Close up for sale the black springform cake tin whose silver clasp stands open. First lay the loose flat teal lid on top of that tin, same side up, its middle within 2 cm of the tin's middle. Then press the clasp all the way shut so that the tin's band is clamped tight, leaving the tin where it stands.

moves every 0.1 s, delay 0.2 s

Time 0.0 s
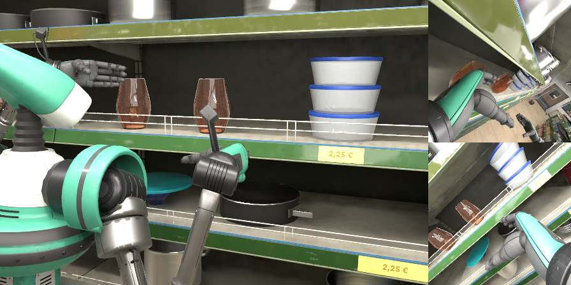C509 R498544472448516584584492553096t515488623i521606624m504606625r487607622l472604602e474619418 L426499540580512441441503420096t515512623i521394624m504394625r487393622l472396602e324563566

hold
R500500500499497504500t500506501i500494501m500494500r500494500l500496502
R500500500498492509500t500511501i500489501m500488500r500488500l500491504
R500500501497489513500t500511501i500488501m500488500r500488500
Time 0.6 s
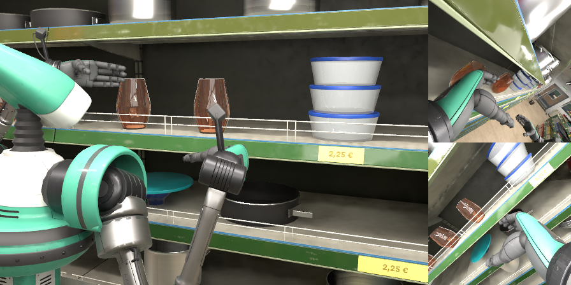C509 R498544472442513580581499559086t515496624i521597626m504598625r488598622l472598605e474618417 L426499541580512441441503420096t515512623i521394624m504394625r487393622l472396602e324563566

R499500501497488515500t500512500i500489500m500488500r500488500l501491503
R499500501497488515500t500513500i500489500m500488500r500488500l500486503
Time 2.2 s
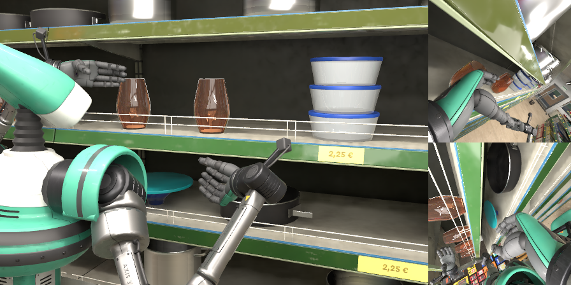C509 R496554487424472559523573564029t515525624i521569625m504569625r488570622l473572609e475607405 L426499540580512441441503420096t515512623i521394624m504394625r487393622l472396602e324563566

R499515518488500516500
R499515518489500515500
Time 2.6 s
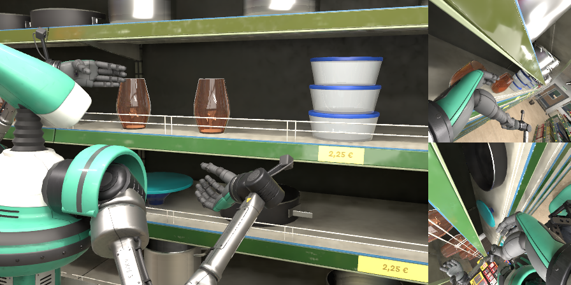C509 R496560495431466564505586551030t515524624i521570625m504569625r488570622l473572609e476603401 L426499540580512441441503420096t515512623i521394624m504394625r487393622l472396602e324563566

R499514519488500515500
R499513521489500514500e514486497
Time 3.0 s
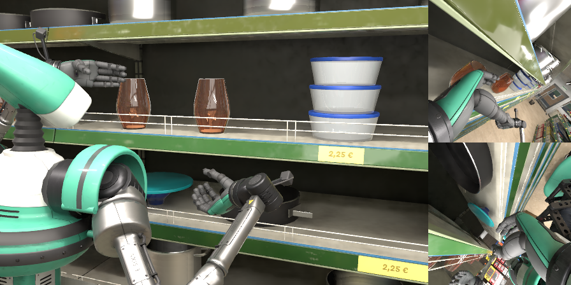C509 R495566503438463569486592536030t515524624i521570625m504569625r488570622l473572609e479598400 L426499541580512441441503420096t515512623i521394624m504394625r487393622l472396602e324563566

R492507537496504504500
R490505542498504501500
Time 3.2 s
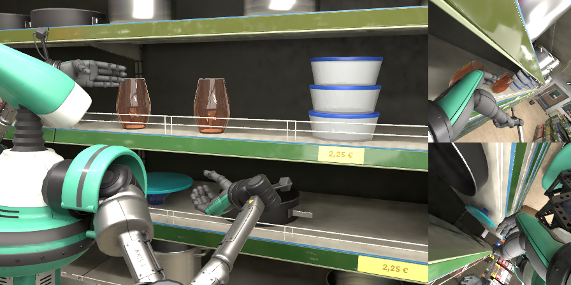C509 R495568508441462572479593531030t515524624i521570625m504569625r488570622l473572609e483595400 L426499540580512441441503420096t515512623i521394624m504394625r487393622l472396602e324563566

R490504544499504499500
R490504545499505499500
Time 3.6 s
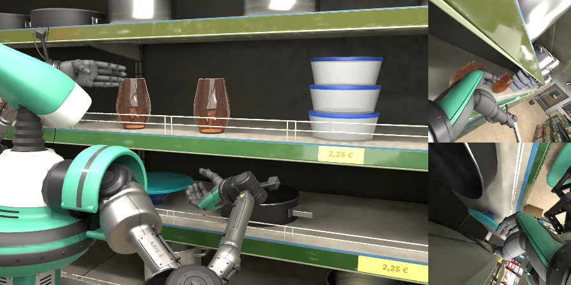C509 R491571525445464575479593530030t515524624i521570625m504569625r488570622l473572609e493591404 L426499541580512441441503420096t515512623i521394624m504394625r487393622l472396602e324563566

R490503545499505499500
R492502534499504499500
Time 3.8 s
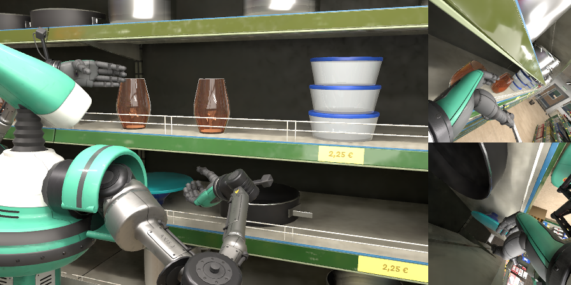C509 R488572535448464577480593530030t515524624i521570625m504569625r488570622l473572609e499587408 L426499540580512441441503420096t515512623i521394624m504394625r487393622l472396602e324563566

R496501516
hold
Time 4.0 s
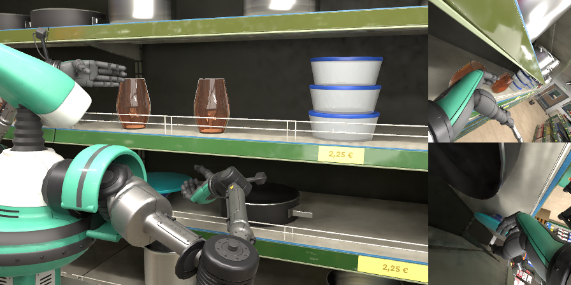C509 R486572544450465579481594530030t515524624i521570625m504569625r488570622l473572609e506582413 L426499540580512441441503420096t515512623i521394624m504394625r487393622l472396602e324563566

R500499499
hold
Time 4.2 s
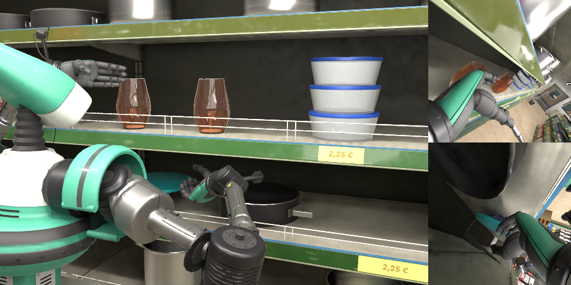C509 R485573546451465580481594529030t515524624i521570625m504569625r488570622l473572609e510579416 L426500541580512441441503420096t515512623i521394624m504394625r487393622l472396602e324563566

R500502503499500499500
R498510512497501498500
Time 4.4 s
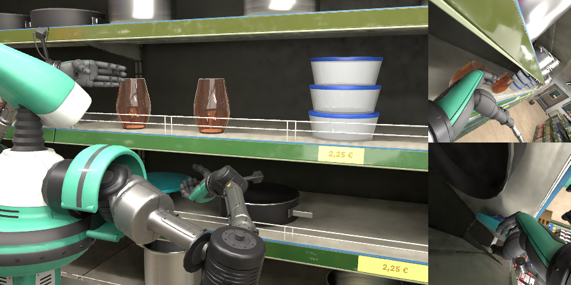C509 R485573546451465580482594529030t515524624i521570625m504569625r488570622l473572609e510579416 L426499540580512441441503420096t515512623i521394624m504394625r487393622l472396602e324563566

R495518520495502497500e515487517
R494523525494503497500
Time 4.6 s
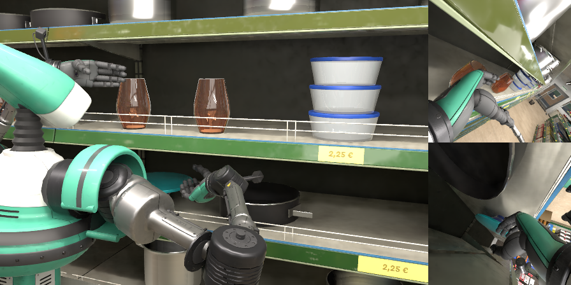C509 R485573547451466580482594529030t515524624i521570625m504569625r488570622l473572609e510579416 L426499540580512441441503420096t515512623i521394624m504394625r487393622l472396602e324563566

R494523526494503497500
R492521525494503497500
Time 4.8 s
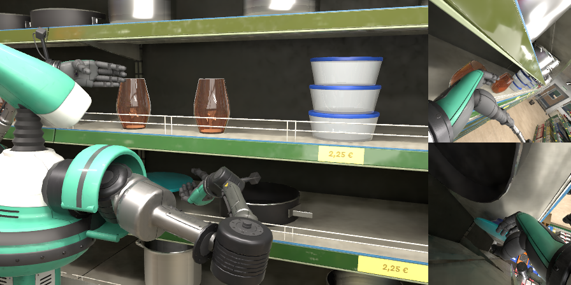C509 R484578551451471582485596525030t515524624i521570625m504569625r488570622l473572609e513576420 L426499541580512441441503420096t515512623i521394624m504394625r487393622l472396602e324563566

R491518524495503497500
R488512522497502498500
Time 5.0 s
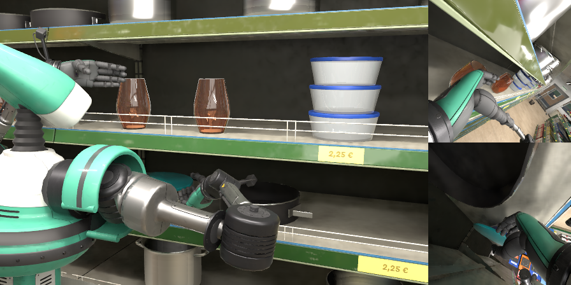C509 R483583557452475584487597522030t515524624i521570625m504569625r488570622l473572609e517571425 L426499541580512441441503420096t515512623i521394624m504394625r487393622l472396602e324563566

R485507520498501499500
R482503519
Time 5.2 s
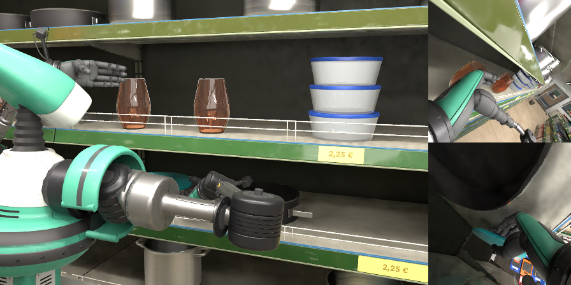C509 R481586562453478586490598519030t515524624i521570625m504569625r488570622l473572609e520566431 L426499540580512441441503420096t515512623i521394624m504394625r487393622l472396602e324563566

R483502517
R489501510
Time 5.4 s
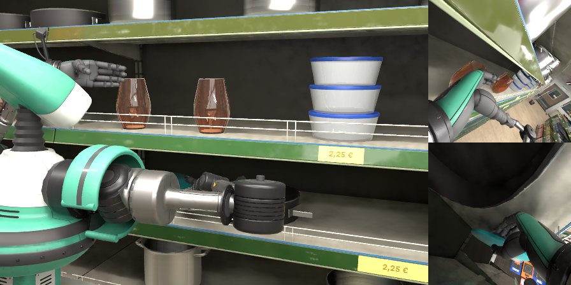C509 R477587566454479586490598518030t515524624i521570625m504569625r488570622l473572609e522561437 L426499541580512441441503420096t515512623i521394624m504394625r487393622l472396602e324563566

hold
hold
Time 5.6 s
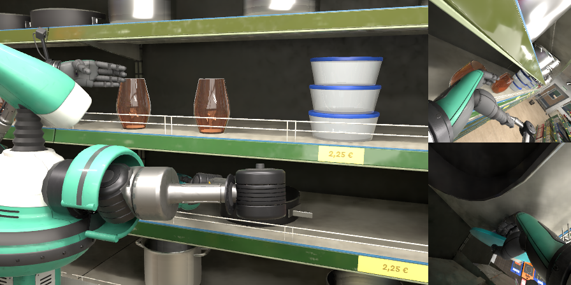C509 R474588569454479586490598518030t515524624i521570625m504569625r488570622l473572609e523557443 L426499541580512441441503420096t515512623i521394624m504394625r487393622l472396602e324563566

hold
hold
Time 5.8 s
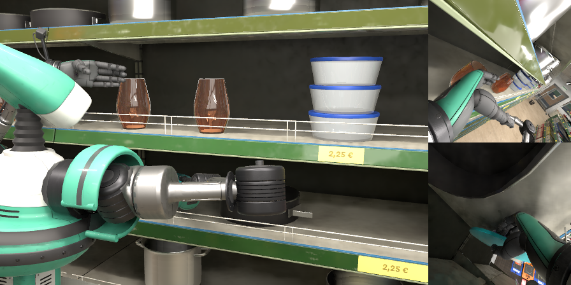C509 R473588569454479586490598518030t515524624i521570625m504569625r488570622l473572609e523556445 L426499541580512441441503420096t515512623i521394624m504394625r487393622l472396602e324563566

Rt500504500i500497500m500497500r500496500l500497500
Rt500505500i500495500m500495500r500495500l500495500
Rt500505500i500495500r500495500l500495500
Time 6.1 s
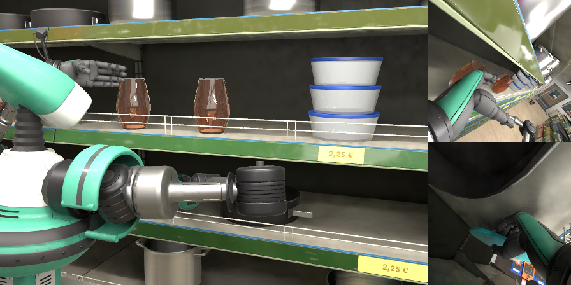C509 R473588569454479586490598518030t515524624i521570625m504569625r488570622l473572609e523556445 L426499540580512441441503420096t515512623i521394624m504394625r487393622l472396602e324563566

Rt500505500i500495500m500495500r500495500l500495500
Rt500504500i500495500m500495500r500495500l500495500
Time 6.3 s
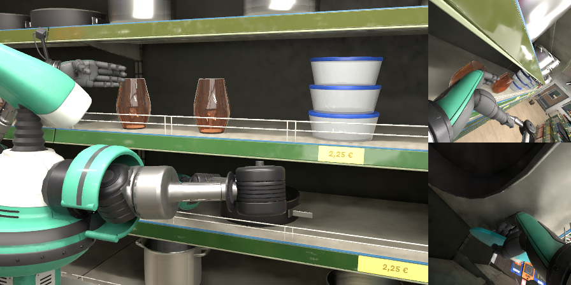C509 R473588569454480586490598518025t515527624i521567625m504567625r488567622l472570609e523556445 L426499541580512441441503420096t515512623i521394624m504394625r487393622l472396602e324563566

Rt500504500i500495500m500495500r500495500l500495500
Rt500504500i500495500m500495500r500494500l500495500
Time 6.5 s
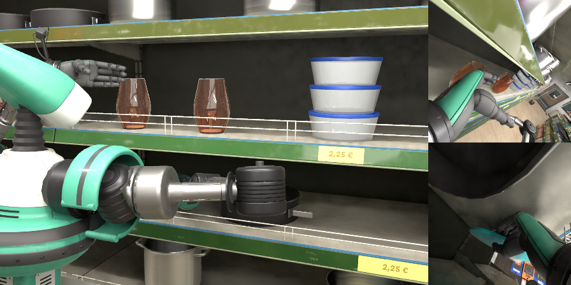C509 R473588569454480586490598518019t515530624i521564625m504564625r488564622l472567609e523556445 L426499541580512441441503420096t515512623i521394624m504394625r487393622l472396602e324563566

Rt500505500i500495500m500495500r500494500l500495500
Rt500505500i500494500m500495500r500494500l500495500
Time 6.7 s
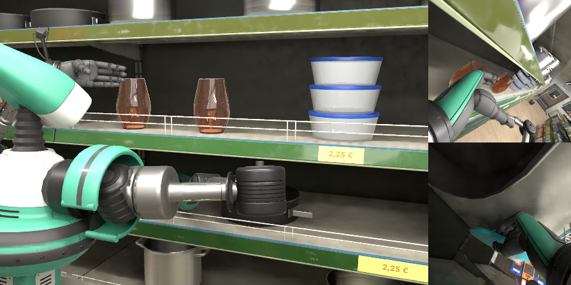C509 R473588569454480586490598518014t515532624i521561625m504561625r488561622l472563609e523556445 L426499541580512441441503420096t515512623i521394624m504394625r487393622l472396602e324563566

Rt500503500i500494500m500497500r500494500l500495500
R500498500t501510497i500495498m500497499r500498499l500494500
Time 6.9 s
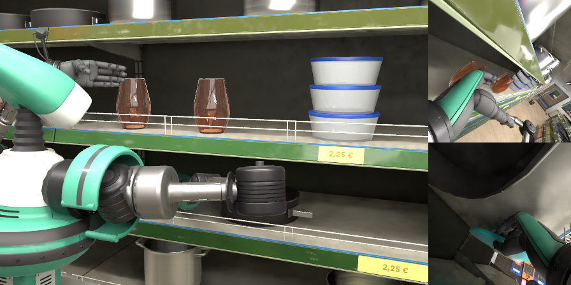C509 R473588569454480586490598518009t515535625i521558626m504558625r488558622l472560609e523556445 L426499541580512441441503420096t515512623i521394624m504394625r487393622l472396602e324563566

R500492500t503528488i499487494m500494496r501496498
R499486500t505542476i498480489m501490494r501494497
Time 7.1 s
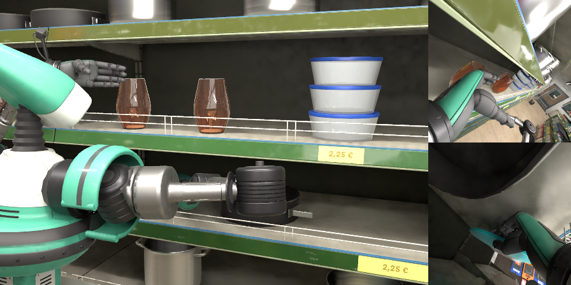C509 R473588569454480586490598518007t515534625i521556626m504556626r487555622l472557609e523556445 L426499541580512441441503420096t515512623i521394624m504394625r487393622l472396602e324563566

R499488500t506543474i498477488m501488494
Ri497475488m501487494l500499500
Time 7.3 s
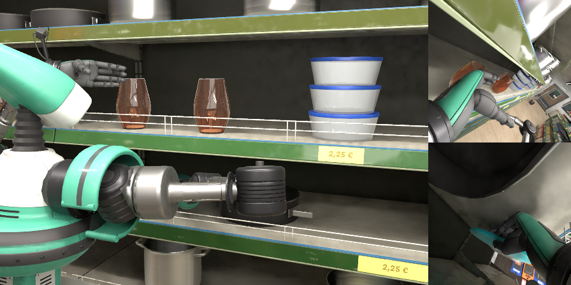C509 R473587569454480586490598518005t516536625i521556626m504556625r487555622l472554609e523556445 L426499541580512441441503420096t515512623i521394624m504394625r487393622l472396602e324563566

Rt504541476i496474487
Rt504540476r501494497
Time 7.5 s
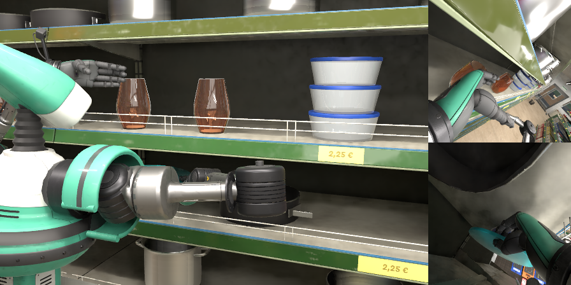C509 R473584569454480586490598518003t517538624i523557626m505556625r488554622l472553609e523556444 L426499541580512441441503420096t515512623i521394624m504394625r487393622l472396602e324563566

Ri497473486
R508498491500501501500
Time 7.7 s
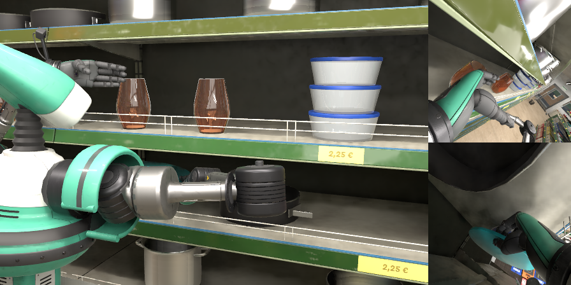C509 R473584569454480586491598518003t517539624i522557626m505556625r488554622l472552609e523556444 L426499541580512441441503420096t515512623i521394624m504394625r487393622l472396602e324563566

R521494476500504501500
R532490465500506501500
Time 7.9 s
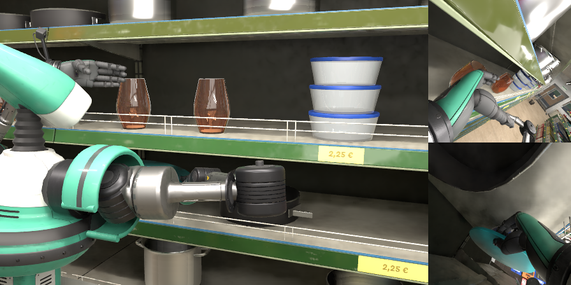C509 R473584569454480586491598518002t517539624i521557626m505556625r488553621l472552609e523556444 L426499541580512441441503420096t515512623i521394624m504394625r487393622l472396602e324563566

R534489461500507501500
R534490462500507501500
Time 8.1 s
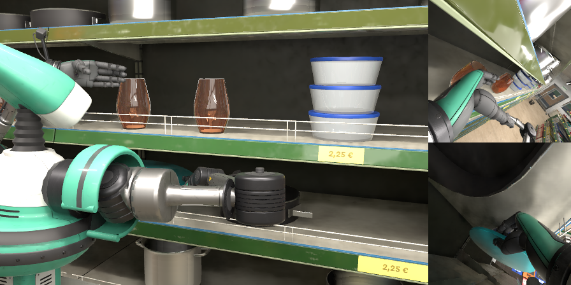C509 R477583566456480587490598518002t517539624i522557626m505556625r488553621l472552609e522561438 L426500541580512441441503420096t515512623i521394624m504394625r487393622l472396602e324563566

R534490463500507501500
R534490464500507501500
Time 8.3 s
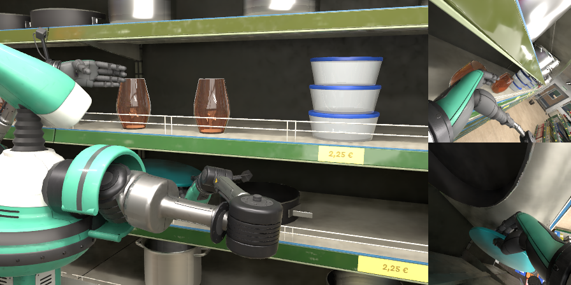C509 R485581558460480589491598518002t517539624i522557626m505556625r488553621l472552609e518570427 L426499540580512441441503420096t515512623i521394624m504394625r487393622l472396602e324563566

R534490464500507501500
R536491465500507501500
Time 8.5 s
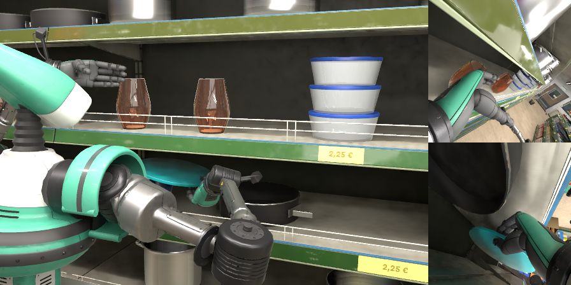C509 R492579550465480591491598518002t517539624i522557626m505555625r488553621l472552609e512579419 L426499540580512441441503420096t515512623i521394624m504394625r487393622l472396602e324563566

R538492467500507501500
R542494474500507501500t503539477i498472486r500496498
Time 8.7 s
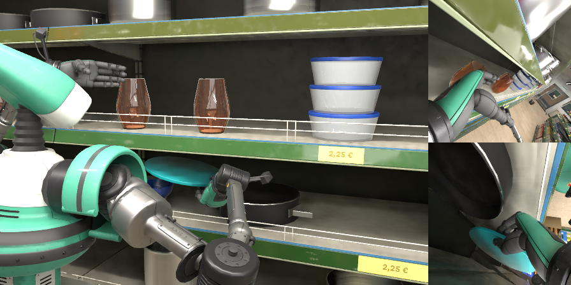C509 R499577543469480593492598519002t517539624i522557626m505555625r488553621l472552609e505585413 L426499541580512441441503420096t515512623i521394624m504394625r487393622l472396602e324563566

R546496482500508500500
R549498488500508500500
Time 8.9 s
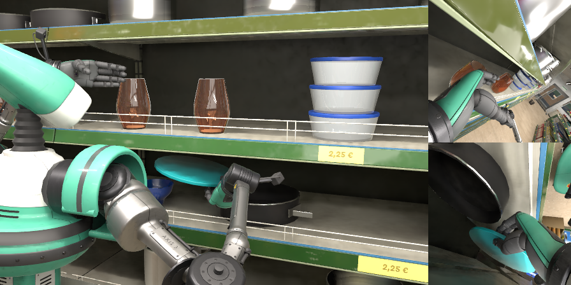C509 R507576537474480594492598519002t517539624i522557626m505555625r488553621l472552609e500590410 L426499540580512441441503420096t515512623i521394624m504394625r487393622l472396602e324563566

R550500490500508500500e504497502
R549502491501507500500e506495503
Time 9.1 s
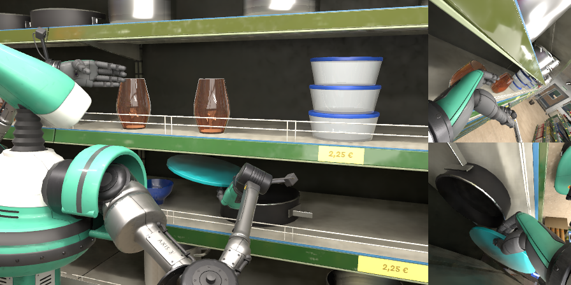C509 R516575533479480596493598519002t517539624i520557626m505555625r487553621l472552609e499591409 L426499540580512441441503420096t515512623i521394624m504394625r487393622l472396602e324563566

R548505492501505500500
R546509493t502539477
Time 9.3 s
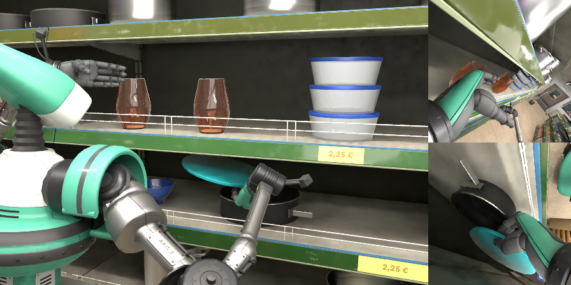C509 R527575531484480597494598519002t517539624i520557626m504555625r487553621l472552609e499591410 L426499541580512441441503420096t515512623i521394624m504394625r487393622l472396602e324563566

R545511494
R544513495499500500500
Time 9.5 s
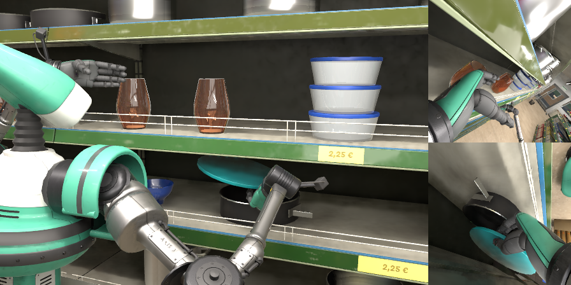C509 R537576530487479597495598520002t517539624i520557626m504555625r487553621l472552609e501590411 L426499541580512441441503420096t515512623i521394624m504394625r487393622l472396602e324563566

R544513495
R532510495500500500500
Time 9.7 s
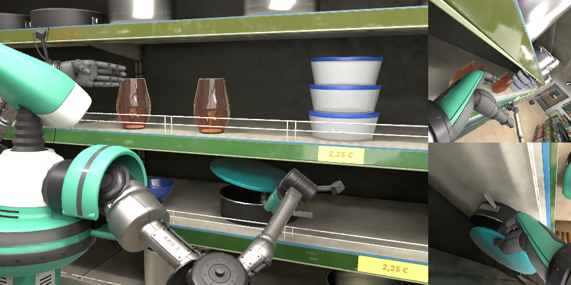C509 R546578529487479597495598521002t517539624i520557626m504555625r487553621l472552609e503590413 L426499540580512441441503420096t515512623i521394624m504394625r487393622l472396602e324563566

R516505497
hold
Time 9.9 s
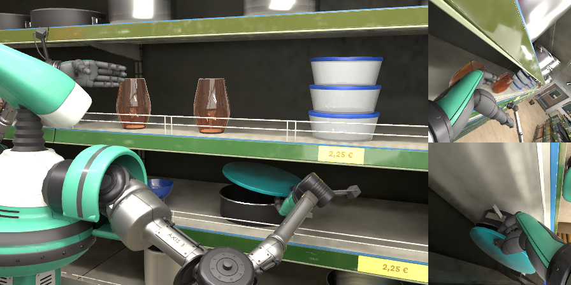C509 R555580528487480597495598520002t517539624i520557626m504555625r487553621l472552609e506588416 L426499541580512441441503420096t515512623i521394624m504394625r487393622l472396602e324563566

hold
hold
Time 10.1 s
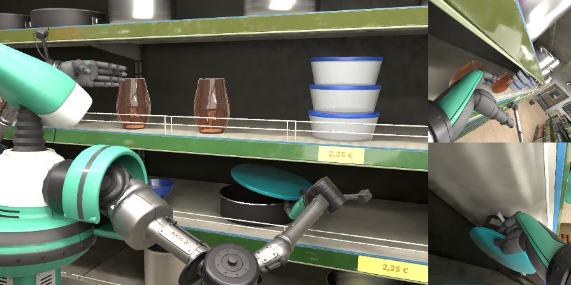C509 R560582527487479597495598520002t517539624i520557626m504555625r487553621l472552609e507588417 L427499541580512441441503420096t515512623i521394624m504394625r487393622l472396602e324563566

hold
R500500501499500500500t501539477i499472485r501497499
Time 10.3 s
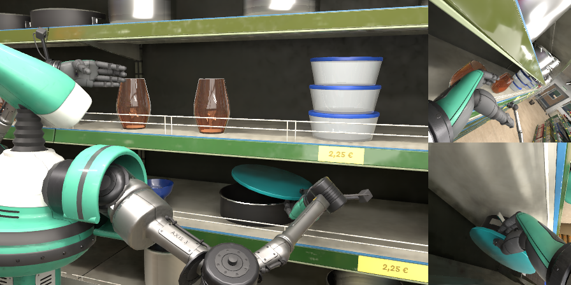C509 R559582527487479597495598520002t517539624i520557626m504555625r487553621l472552609e507588417 L426499540580512441441503420096t515512623i521394624m504394625r487393622l472396602e324563566

R498504503496501499500
R495507505492501498500
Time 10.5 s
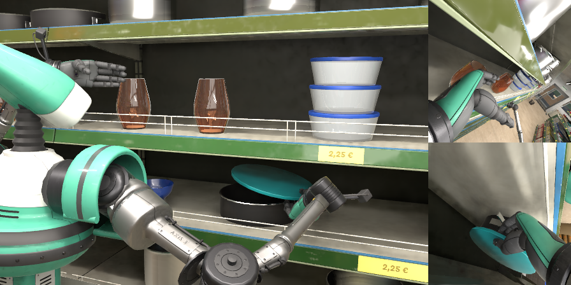C509 R559582527487479597495598520002t517539624i520557626m504555625r487553621l472552609e507588417 L426499541580512441441503420096t515512623i521394624m504394625r487393622l472396602e324563566

R494510506490502498500
R495509506490502498500
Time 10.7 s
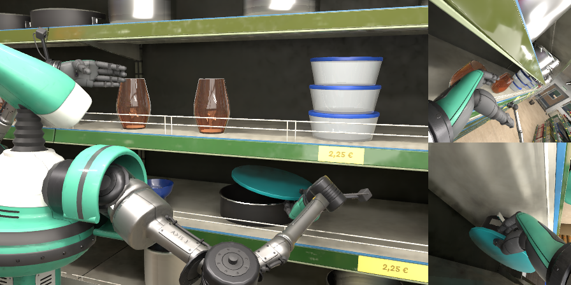C509 R559582528487482597496598518002t516539624i521557626m504555625r488553621l472552609e508587417 L426499541580512441441503420096t515512623i521394624m504394625r487393622l472396602e324563566

R497506504493501498500
R499502501
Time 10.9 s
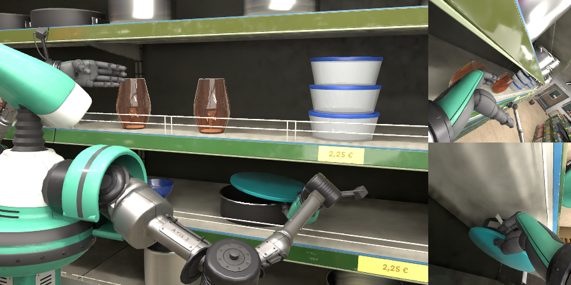C509 R558585529488489599498599511002t516539624i521557626m504555625r488554621l472552609e508585417 L426499541580512441441503420096t515512623i521394624m504394625r487393622l472396602e324563566

Rm500487493r501495498l501498499
hold
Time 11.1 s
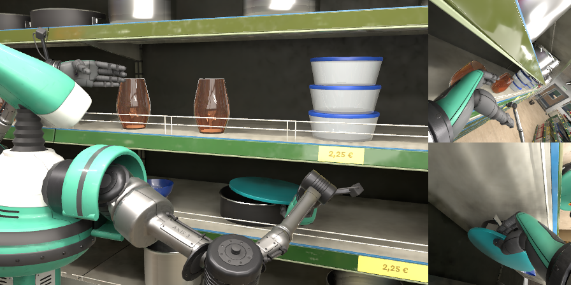C509 R557586530489494599499600506002t516539624i521557626m504556625r488554622l472552609e509583417 L426499541580512441441503420096t515512623i521394624m504394625r487393622l472396602e324563566

hold
Rt500521491i499485494m501493497r500497499l501500500
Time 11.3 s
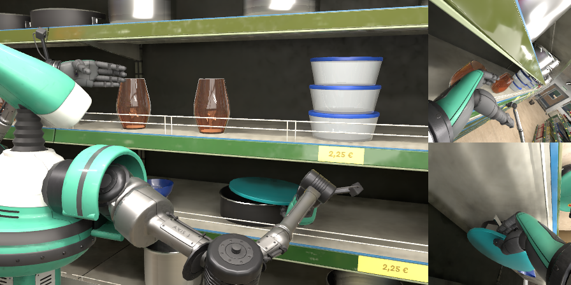C509 R557587530489495599500600505002t516539624i521557626m504556625r488554622l472552609e509583417 L426499541580512441441503420096t515512623i521394624m504394625r487393622l472396602e324563566

Rt501500500i500499500m501500500r499500500l500501500
Rt500499500i500501500m501501500r500501500l500502500
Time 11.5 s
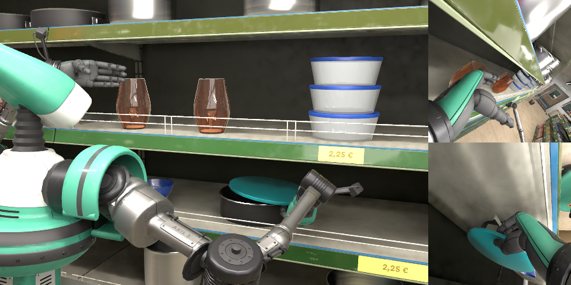C509 R557587530489495599500600505002t516539624i521557626m502555625r488554622l472552609e509583417 L426499540580512441441503420096t515512623i521394624m504394625r487393622l472396602e324563566

Rt500499500i500502500m501502500r500502500l500502500
Rt500500499i500503500m501502500r500502500l500502500
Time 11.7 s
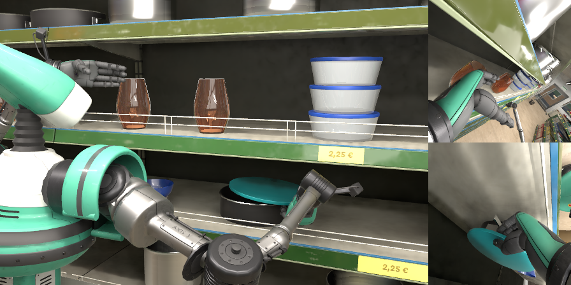C509 R557587530489495599500600505004t516538624i521557626m503556626r487554622l472552609e509583417 L426499541580512441441503420096t515512623i521394624m504394625r487393622l472396602e324563566

Rt500499500i500503500m501503500r500503500l500503500
Rt500493500i500508500m500508500r500509499l500510500
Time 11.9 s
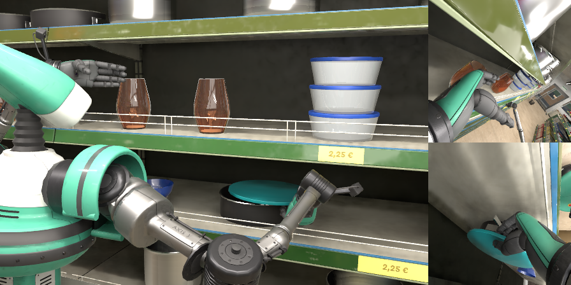C509 R557587530489495599500600505007t516536624i521558626m503557626r487556622l472554609e509583417 L426499541580512441441503420096t515512623i521394624m504394625r487393622l472396602e324563566

Rt500489500i500508500m500509500r501510499l500515500
Rt500491500r500509500l500511500
